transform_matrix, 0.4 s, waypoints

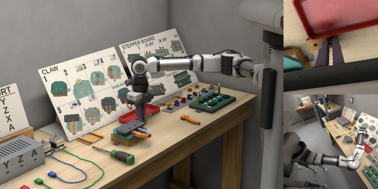R 775 243 32, 0 0 -100, 37 -93 0, 9. Camera -815 1041 796, 84 -42 -35, -46 -89 -3
matrix: 0.929 0.369 -0.005 0.775 0.369 -0.929 0.003 0.243 -0.003 -0.004 -1.000 0.032; gripper: 0.009

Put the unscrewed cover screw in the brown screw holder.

matrix: 0.929 0.369 -0.004 0.775 0.369 -0.929 0.003 0.243 -0.002 -0.004 -1.000 0.028; gripper: 0.020
